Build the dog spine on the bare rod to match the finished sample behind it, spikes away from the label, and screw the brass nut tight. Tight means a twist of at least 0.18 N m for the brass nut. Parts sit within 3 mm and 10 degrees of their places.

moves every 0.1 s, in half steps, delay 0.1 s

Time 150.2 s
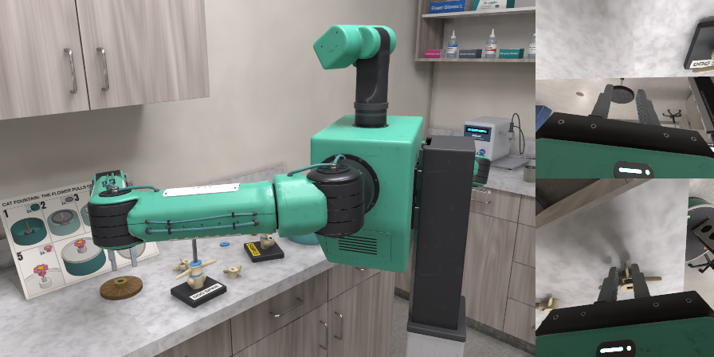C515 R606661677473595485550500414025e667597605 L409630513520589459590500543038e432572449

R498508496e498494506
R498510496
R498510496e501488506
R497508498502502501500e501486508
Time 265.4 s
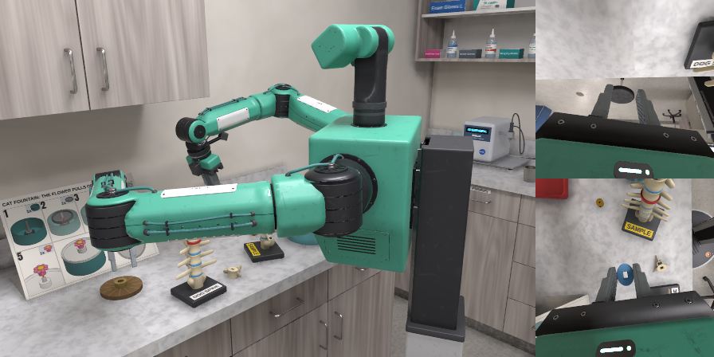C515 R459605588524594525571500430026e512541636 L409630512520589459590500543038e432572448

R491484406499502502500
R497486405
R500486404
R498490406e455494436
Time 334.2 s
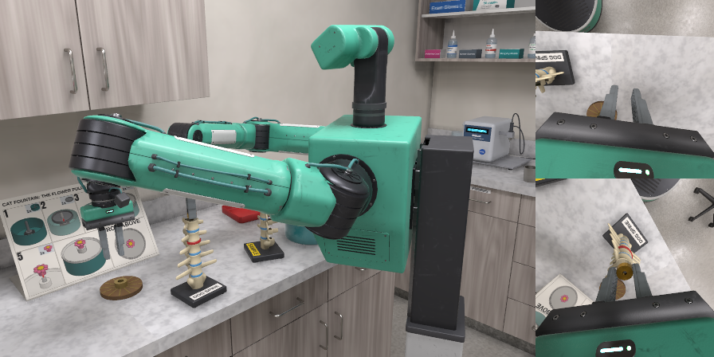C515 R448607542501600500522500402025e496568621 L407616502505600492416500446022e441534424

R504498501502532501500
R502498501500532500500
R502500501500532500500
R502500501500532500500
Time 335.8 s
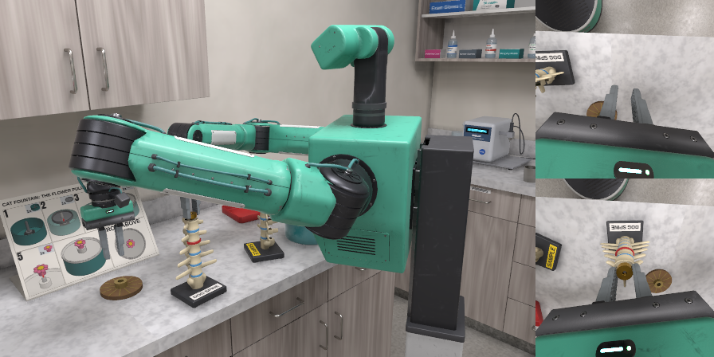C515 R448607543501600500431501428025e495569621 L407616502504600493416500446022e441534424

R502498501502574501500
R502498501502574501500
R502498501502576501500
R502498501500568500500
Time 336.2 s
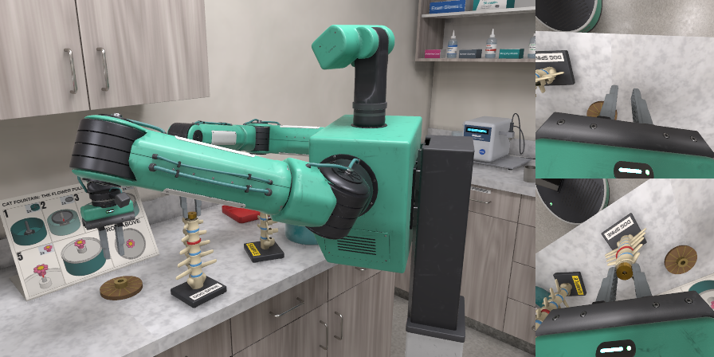C515 R448607543501600500404501474025e495570621 L407616502504600492416500446022e441534424

R502498501500542500500
hold
hold
R503498500500500500515
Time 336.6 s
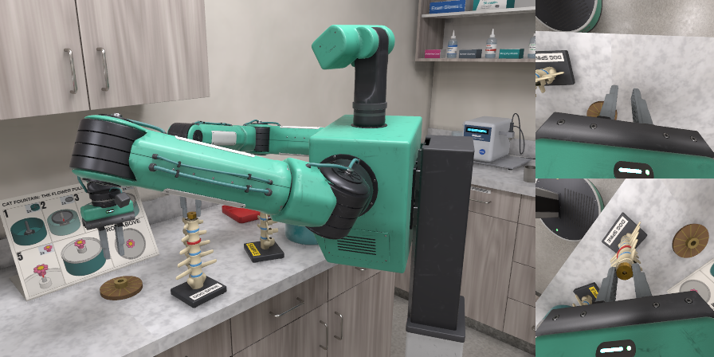C515 R448607543501600500400501492025e495570621 L407616502504600492416500446022e441534424

hold
hold
hold
hold
hold
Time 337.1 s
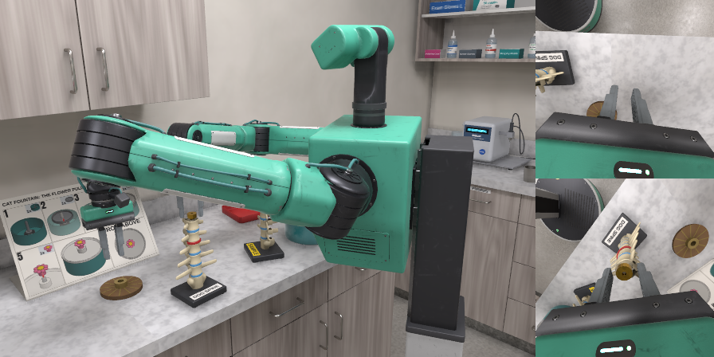C515 R448607543501600500400501492040e495570621 L407616502504600492416500446022e441534424

R503498502
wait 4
R504498501500494500500
R504500501500472500500
R504500501500450500500
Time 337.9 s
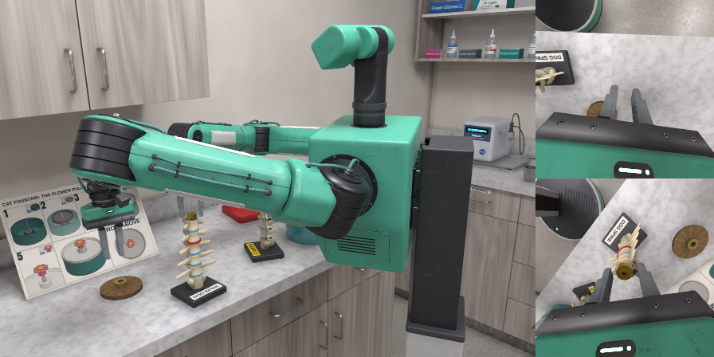C515 R448607543501600500401501484040e495570621 L407616502505600492416500446022e441534424

R503498500500438500500
R503498500499436502500
R502498501499436502500
R503498502500436500500
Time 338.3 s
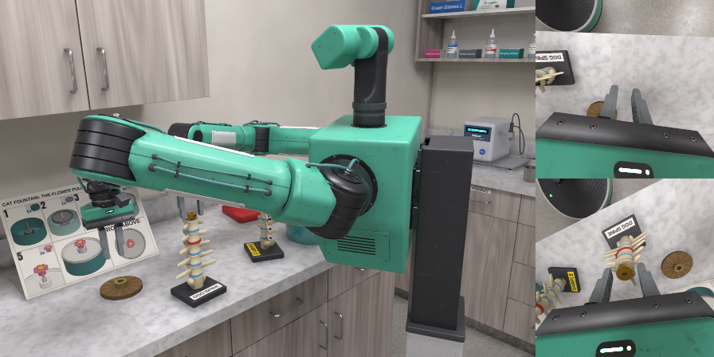C515 R448607543501600500415501447040e495570621 L407616502505600493416500446022e441534424

R504498501500436500500
R504498501500436500500
R504498501500436500500
R503498502500438500500
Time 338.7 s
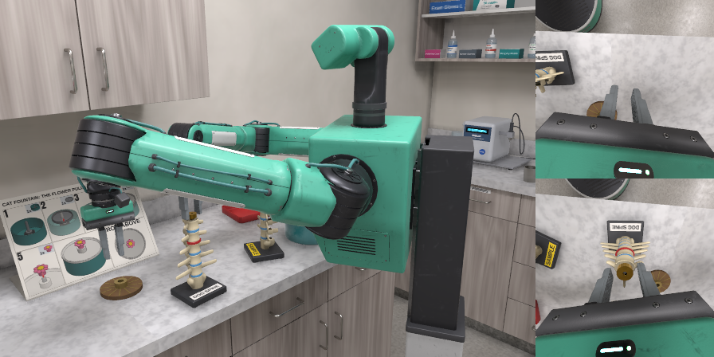C515 R448607543501600501454501411040e495571621 L407616502505600492416500446022e441534424

R503498500500438500500
R503498500500436500500
R503498500498436499500
R503500502498436499500
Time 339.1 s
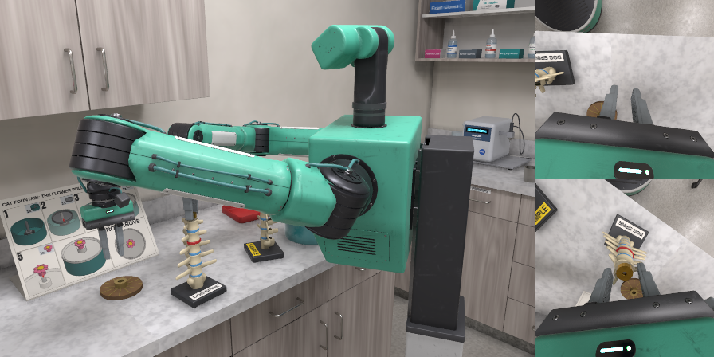C515 R448607542501600501492501400040e495571621 L407616502505600492416500446022e441534424

R503500502500436500500
R503498502500436500500
R503498500500438500500
R503498500499438502500
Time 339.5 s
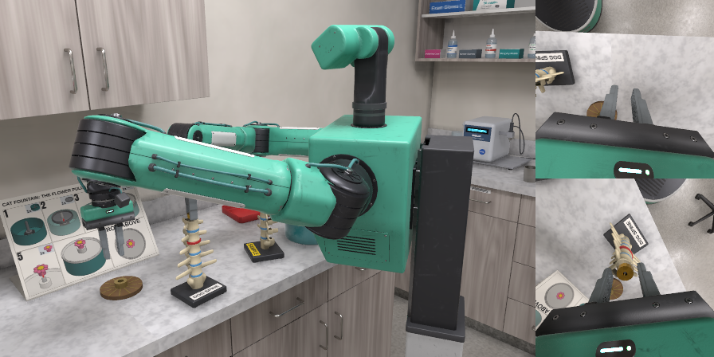C515 R449607543501600501543500410040e495571621 L407616502505600492416500446022e441534424

R503498500499436502500
R503498502500436500500
R503498502500438500500
R504498501500438500500
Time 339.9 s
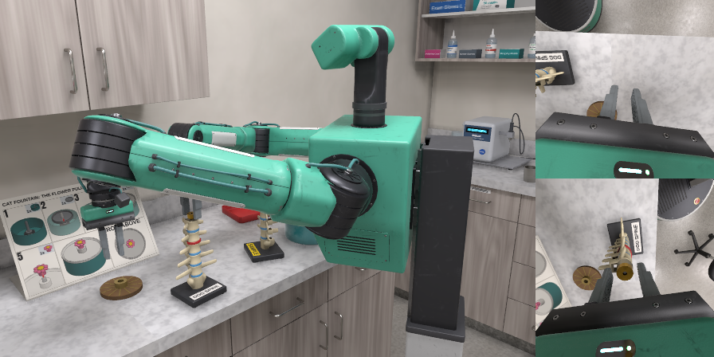C515 R449607543500600501579500439040e495571621 L407616502505600492416500446022e441534424

R504498501500436500500
R504498501500436500500
R503498500500436500500
R502498501499436502500
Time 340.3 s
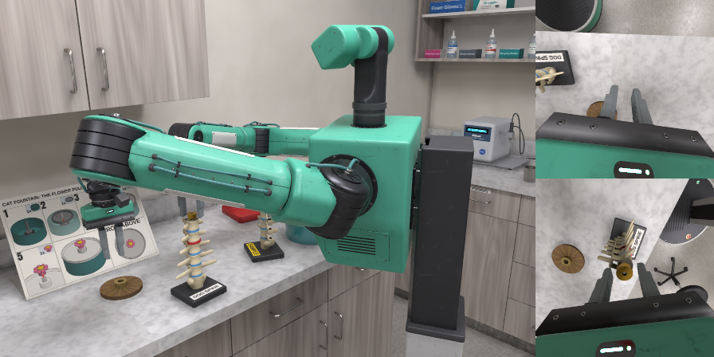C515 R449607543500600501598500481040e495572621 L407616502505600492416500446022e441534424

R502498501499442502500
R503498502500466500500
R504498501
hold
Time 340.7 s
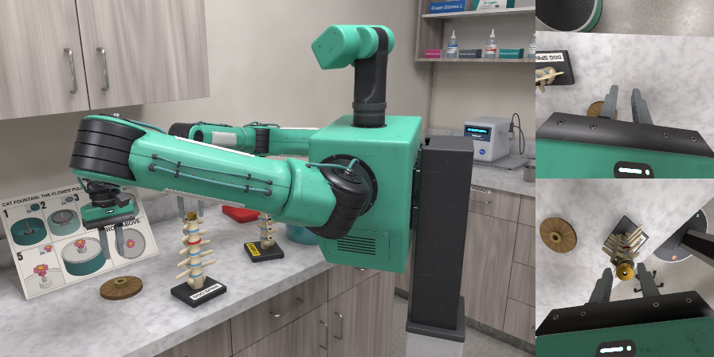C515 R449607543500600500600500508040e495572621 L407616502505600492416500446022e441534424

hold
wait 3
R503498500500500500495
hold
R503498502500500500495
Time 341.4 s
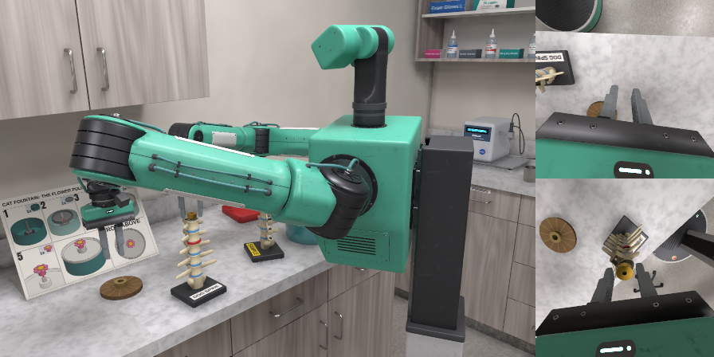C515 R449607543500600500600500508035e495572620 L407616502505600492416500446022e441534424

R503498502
R503498502499500502495
hold
R504498501500500500495
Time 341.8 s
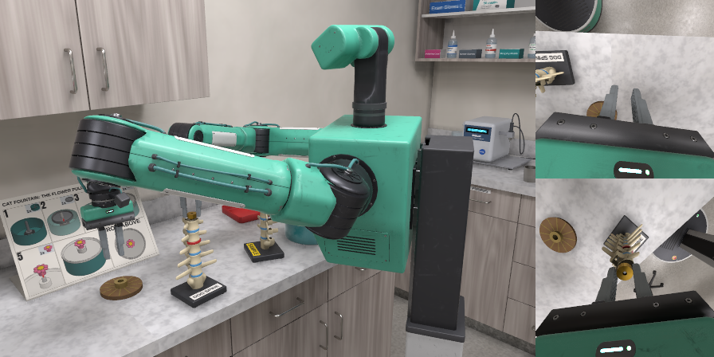C515 R449607543500600500600500508025e495572621 L407616502505600492416500446022e441534424

hold
R503498500500500500495
R503498500500500500504
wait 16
R504498501500506500500
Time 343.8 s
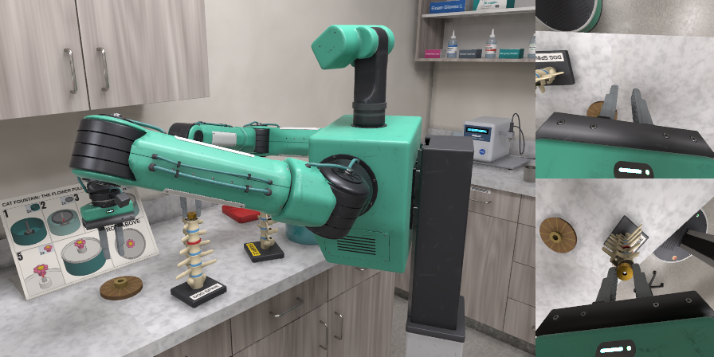C515 R449607543500600500600500508025e495572621 L407616502504600492416500446022e441534424

R504498501500534500500
R504498501500564500500
R504498501500578500500
R503498500500580500500
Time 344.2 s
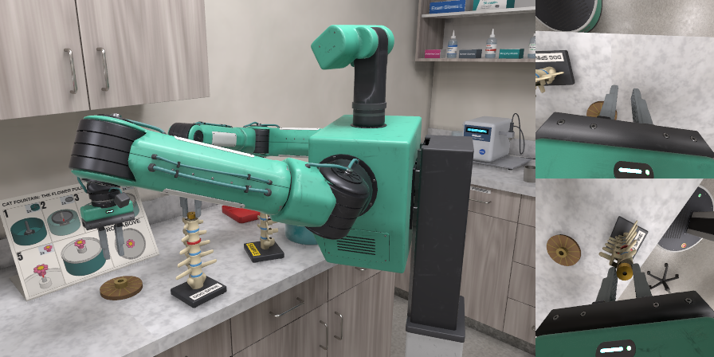C515 R449607543500600500595500470025e495572621 L407616502505600492416500446022e441534424

R503498500500580500500
R503498500500572500500
R503498500500544500500
R503498500500516500500
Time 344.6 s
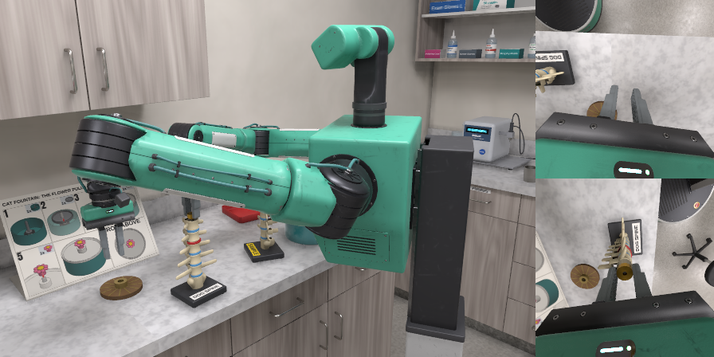C515 R449607542500600501571500429025e495573620 L407616502504600492416500446022e441534424

hold
hold
R504498501500500500515e500518497
hold
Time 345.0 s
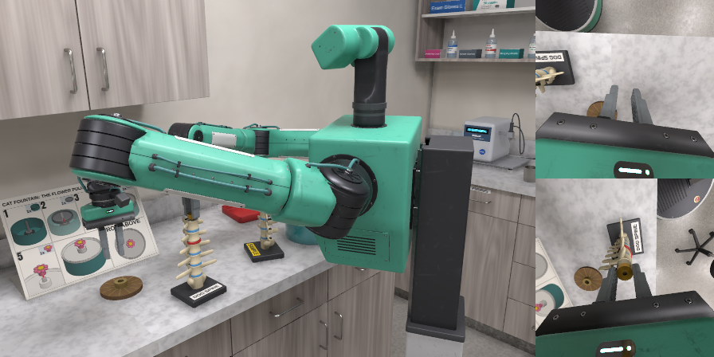C515 R449607543500600501570500429037e495574620 L407616502505600492416500446022e441534424

hold
R502498501
hold
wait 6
Re502492504
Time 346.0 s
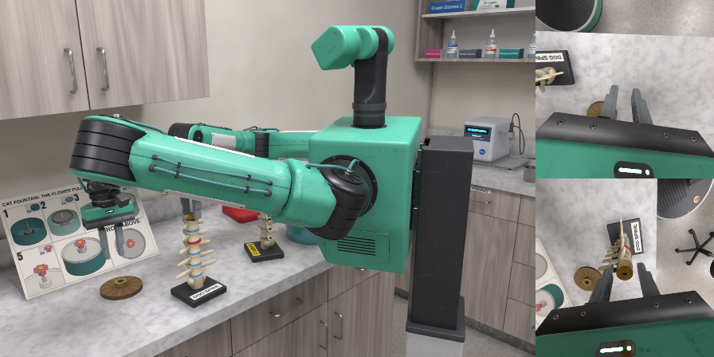C515 R449607542501600501570500429040e495575620 L407616502505600492416500446022e441534424

Re504460511
Re505428514
Re509414514
Re510412507
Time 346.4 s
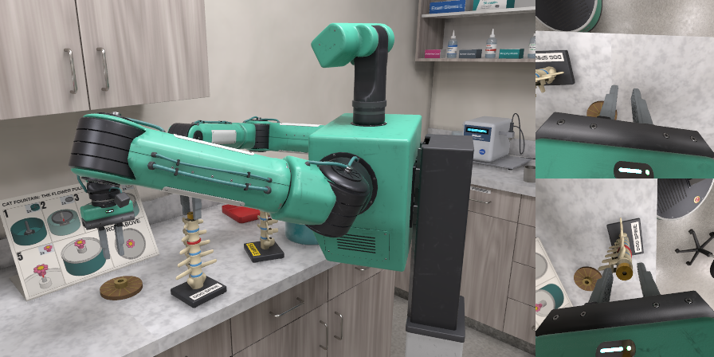C515 R449607542500600501570500429040e496564622 L407617502505600492416500446022e441533424

Re512400501
Re512402494
Re511412488
Re512414481
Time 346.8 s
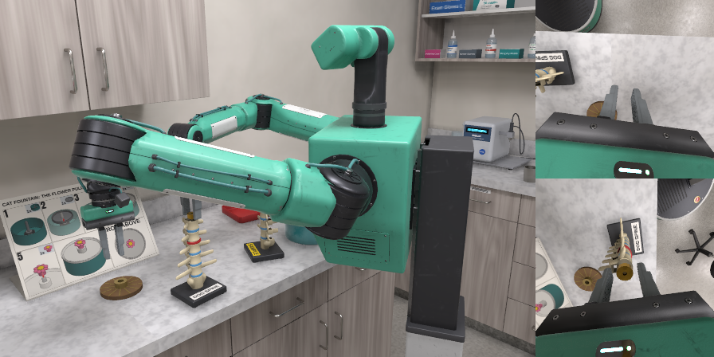C515 R449607542501600501570500429040e498543621 L407616502504600493416500446022e441534424

Re514418475
Re515420471
Re514428468
hold
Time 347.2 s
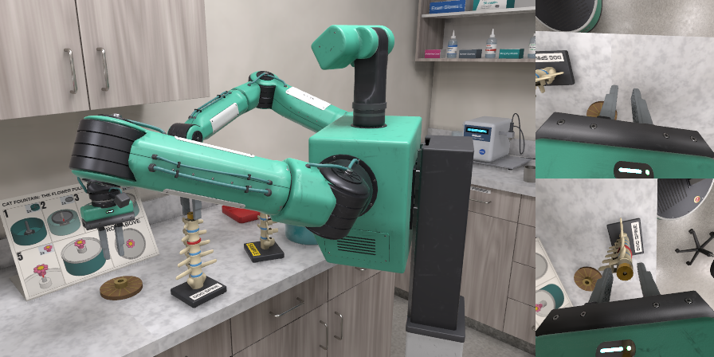C515 R449607542501600501570500429040e501526615 L407616502505600492416500446022e441534424

Re502488491
hold
hold
hold
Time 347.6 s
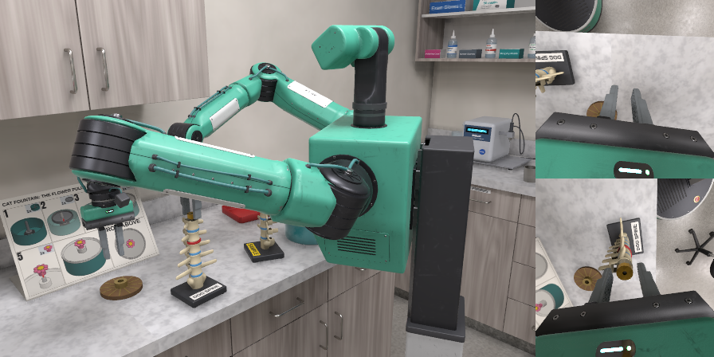C515 R449607542501600501570500429040e502524614 L407616502505600492416500446022e441534424

R504498501500500500495
hold
R504498501500500500495
hold
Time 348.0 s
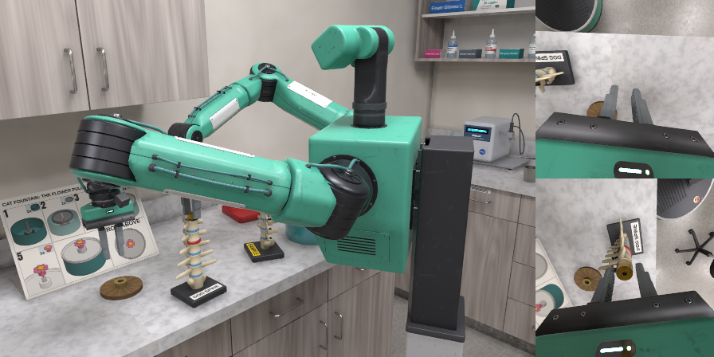C515 R449607542501600501570500429029e502524614 L407616502504600493416500446022e441534424

R502498501500500500495
hold
R503498500499500502495
hold
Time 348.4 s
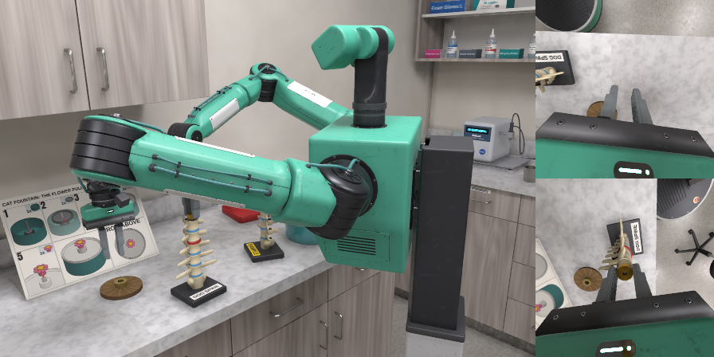C515 R449607542501600500570500429025e502524614 L407616502504600492416500446022e441534424

R504498501500500500495
R504498501500500500504
hold
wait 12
R502498501500504500500
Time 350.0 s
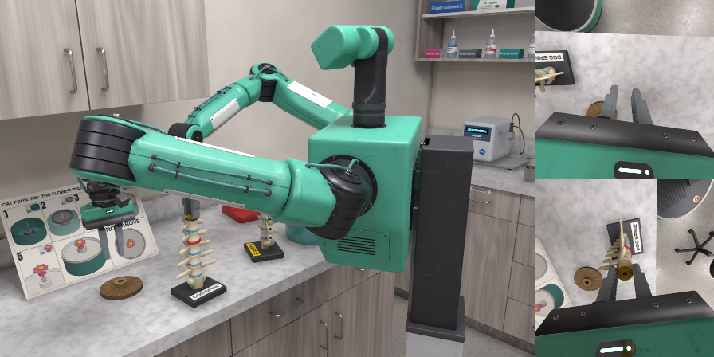C515 R449607542501600500570500428025e502524614 L407616502505600492416500446022e441534424

R502498501500514500500
R503498500500526500500
R503498500500532500500
R502498501500532500500
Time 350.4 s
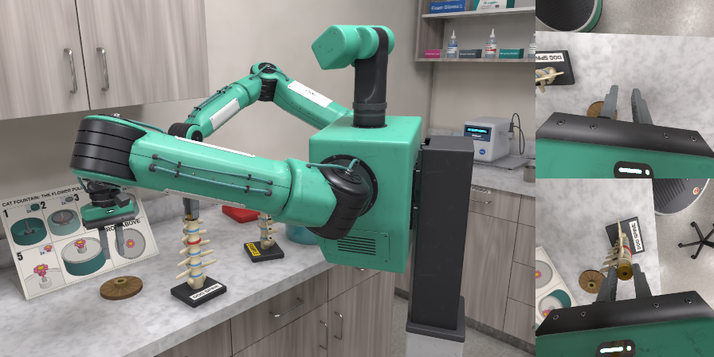C515 R449607542501600500558500418025e502523613 L407616502504600492416500446022e441534424

R502498501502532501500
R503498502502532501500
R503498502500532500500
R502498501499532502500
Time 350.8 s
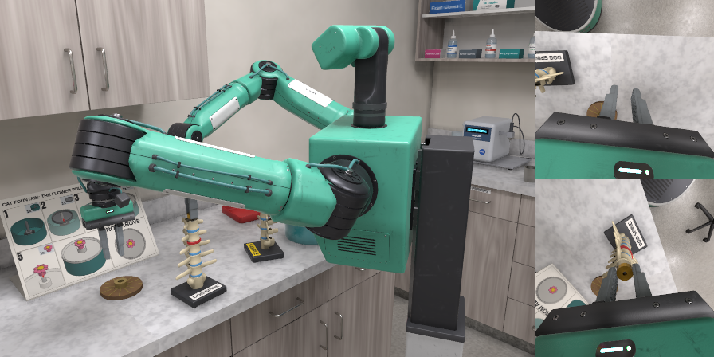C515 R449607542501600501537500407025e502522612 L407616502505600493416500446022e441534424

R502498501499532502500
R503498500500532500500
R504498501500530500500
R504498501502530501500
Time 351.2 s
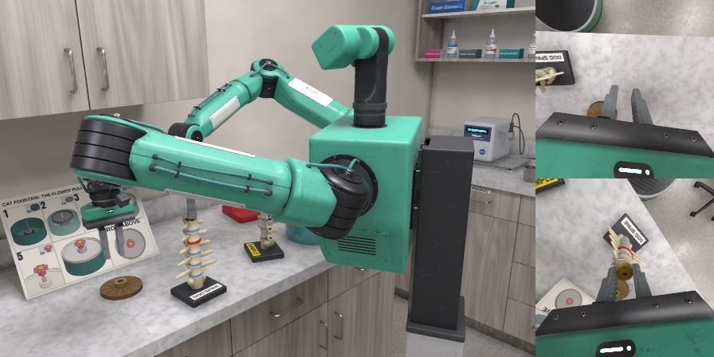C515 R448607542501600500518500402025e503521612 L407616502504600492416500446022e441534424

R503498502502532501500
R503498502500532500500
R503498502500532500500
R503498502500532500500
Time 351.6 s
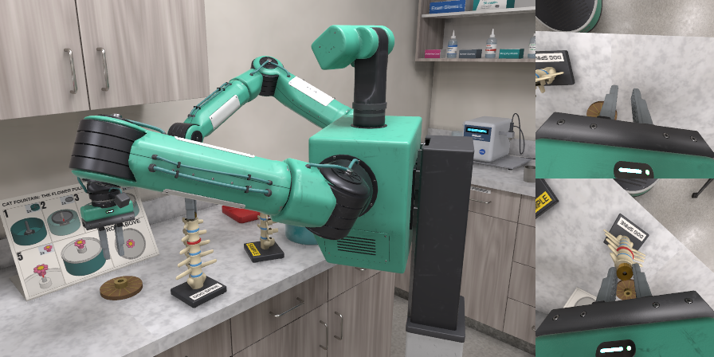C515 R448607542501600501492501400025e503519611 L407616502505600493416500446022e441534424

R503498502500532500500
R504498501500528500500
R504498501500516500500
hold
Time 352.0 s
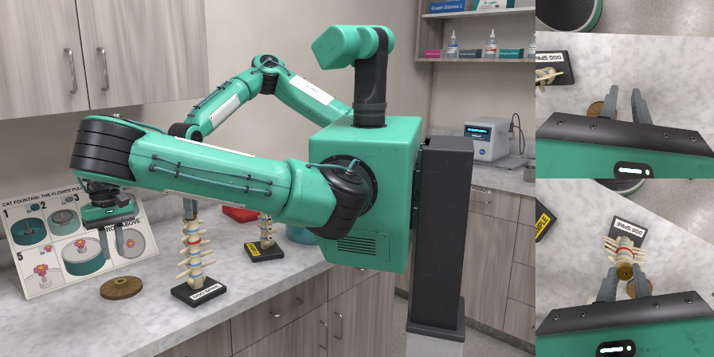C515 R448607543501600500473501404025e503517610 L407616502505600492416500446022e441534424

hold
R503498502500508500500
R503498502502534501500
R503498502502558501500
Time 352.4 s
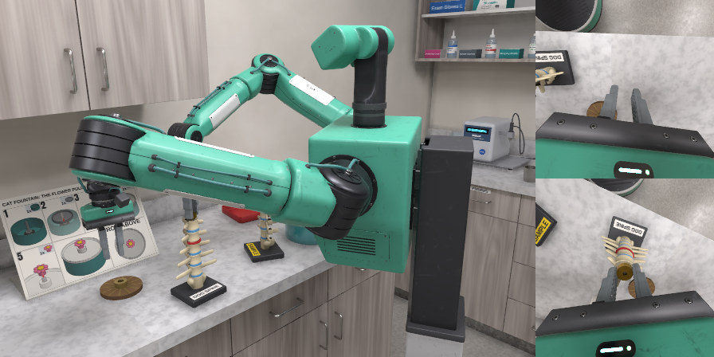C515 R448607543501600500463501407025e504517609 L407616502505600492416500446022e441534424

R503498502500568500500
R503498502500570500500
R503498502502570501500
R502498501502570501500
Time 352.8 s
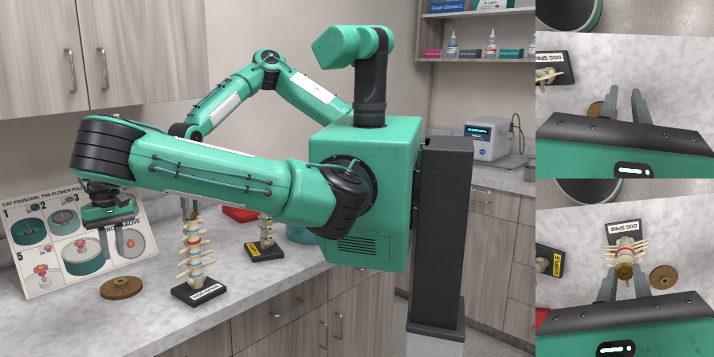C515 R448607543501600500423501436025e505513606 L407616502505600493416500446022e441534424

R502498501502570501500
R503498502500570500500
R503498502500570500500
R503498502502570501500
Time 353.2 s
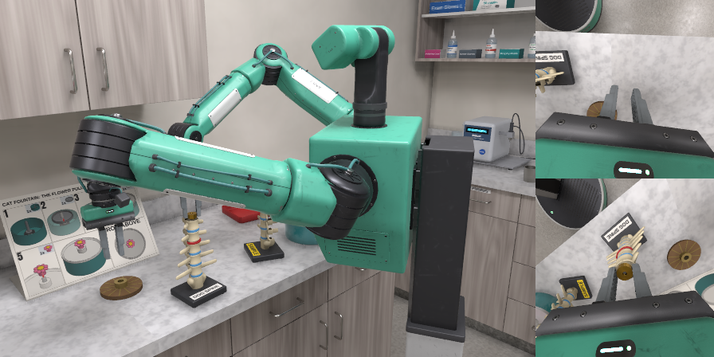C515 R448607543501600500402501482025e506509603 L407616502505600493416500446022e441534424

R503498500502570501500
R503498500502564501500
R503498500500544500500
R504498501500528500500
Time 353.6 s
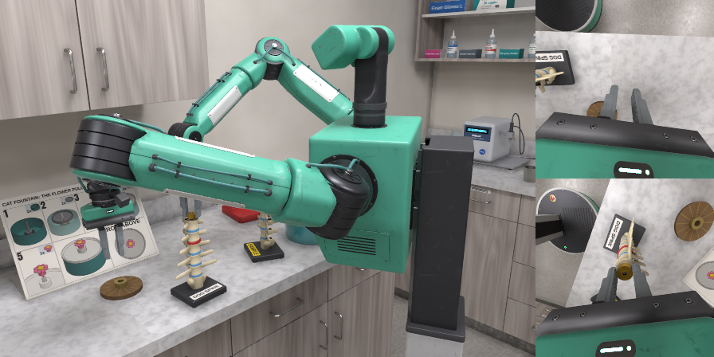C515 R448607543501600500403501526025e507505599 L407616502505600492416500446022e441534424

R504498501500522500500
R503498500500520500500
R504500498500520500500
R503500500500520500500
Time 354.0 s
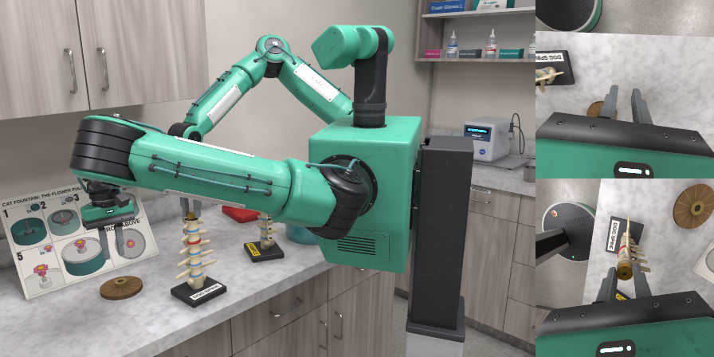C515 R448607543501600500408501540025e507504597 L407616502505600492416500446022e441534424

R504498501500520500500
R503498502500522500500
R503498502500522500500
R503498502500518500500
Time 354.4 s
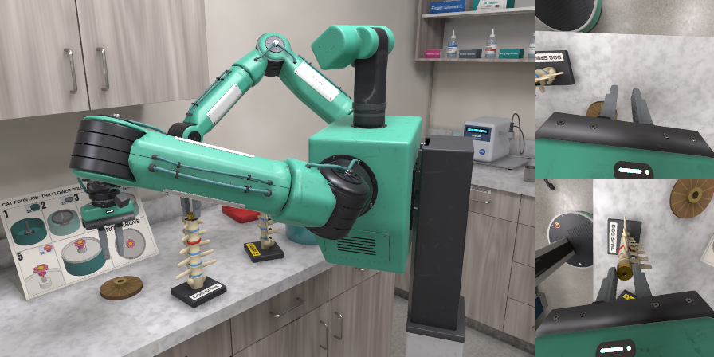C515 R448607543501600500416501554025e508503596 L407616502505600493416500446022e441534424

R503498502500512500500
hold
hold
R503498502500500500514
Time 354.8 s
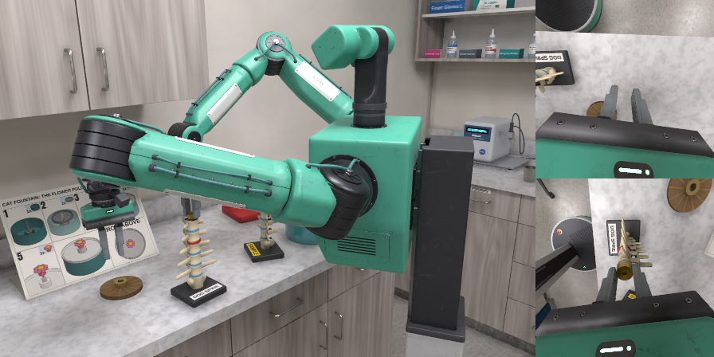C515 R448607543501600500419501558025e508502595 L407616502505600493416500446022e441534424

hold
hold
hold
hold
hold
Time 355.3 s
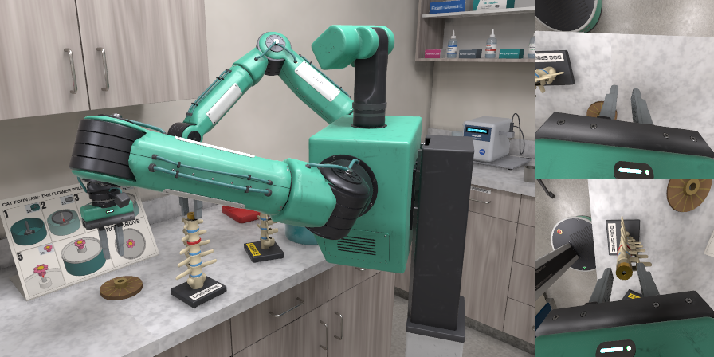C515 R448607544501600500419501558039e508502595 L407616502505600492416500446022e441534424

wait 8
R504498501500494500500
R504498501500472500500
R503500500500448500500
R503500502500438500500
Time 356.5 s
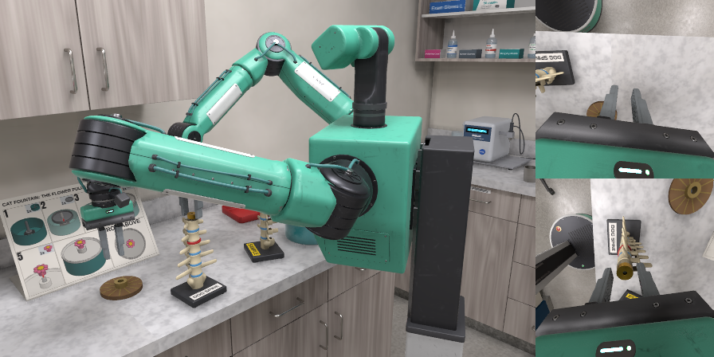C515 R448607543501600501412501547039e507505598 L407616502504600493416500446022e441534424

R503498502499436502500
R503498502500436500500
R503498502500438500500
R504498501500438500500
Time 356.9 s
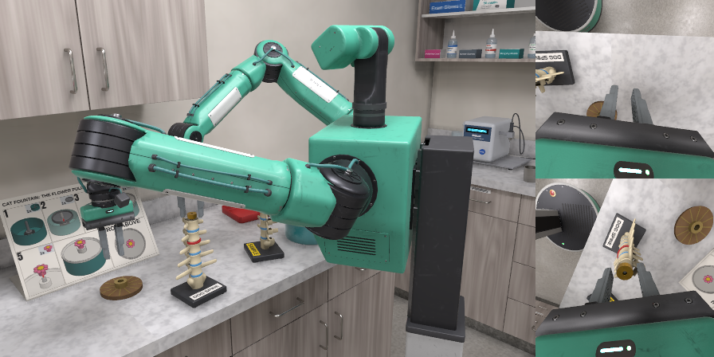C515 R448607543501600501400501502039e505510604 L407616502505600492416500446022e441534424

R503498500498436499500
R503498500498436499500
R503500502500438500500
R504498501500438500500
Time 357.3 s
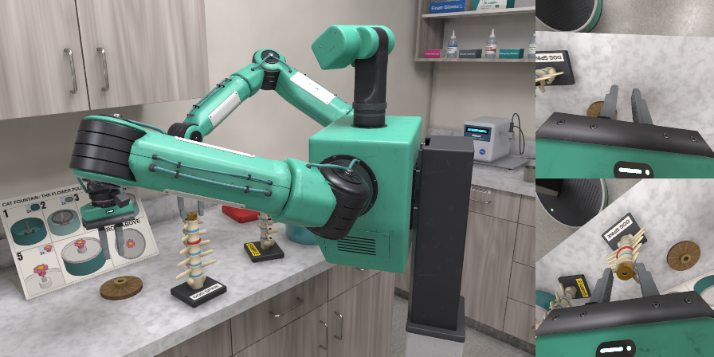C515 R448607543501600501410501457039e504516608 L407616502505600493416500446022e441534424

R504498501500436500500
R503498502500436500500
R503500502500436500500
R502498501500438500500
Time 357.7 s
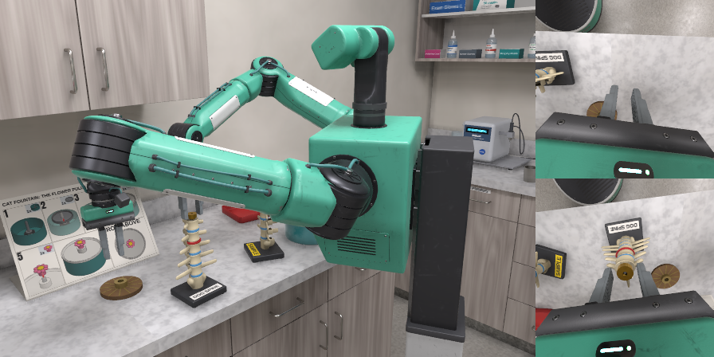C515 R448607543501600501439501421039e502521612 L407616502504600493416500446022e441534424

R502498501500438500500
R503498500498436499500
R504500501500436500500
R504498501500436500500
